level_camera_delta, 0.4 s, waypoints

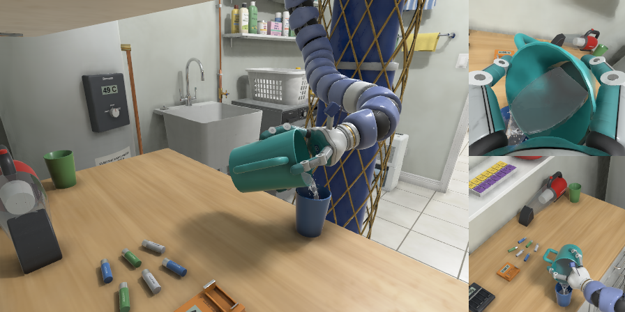R 97 209 501, -90 25 -36, -30 23 93, 116, tips 0 -64 147, 57 33 147, -61 30 147. Camera 362, 0 36 93, 100 -1 0

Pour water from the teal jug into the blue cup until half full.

R501498500501500503486t500524500i463479495m542481496
